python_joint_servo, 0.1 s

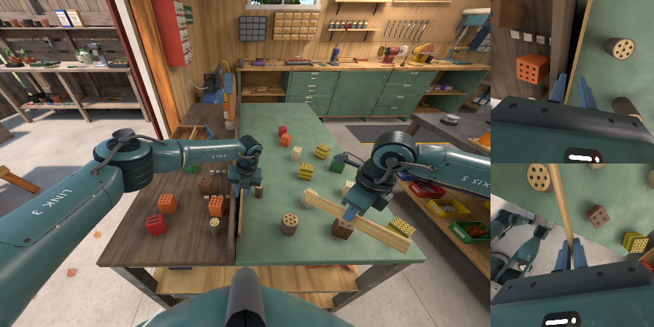R joints 82 68 -86 122 -95 89 14, 377 -276 191, 0 0 -100, 65 -76 0, 7. L joints 83 2 -105 58 -92 79 -125, 532 12 92, 0 11 -99, -4 -99 -11, 23. Torso joints 471. Base. Head 0 40. Camera 114 0 589, 77 0 -64, 0 -100 0
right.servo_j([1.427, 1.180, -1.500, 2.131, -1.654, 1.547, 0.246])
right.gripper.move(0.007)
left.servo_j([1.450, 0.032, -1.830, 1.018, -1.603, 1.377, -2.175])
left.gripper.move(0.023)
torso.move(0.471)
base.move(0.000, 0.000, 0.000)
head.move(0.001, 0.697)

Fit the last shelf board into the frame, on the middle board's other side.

right.gripper.move(0.000)
left.servo_j([1.417, 0.018, -1.843, 0.984, -1.616, 1.350, -2.185])
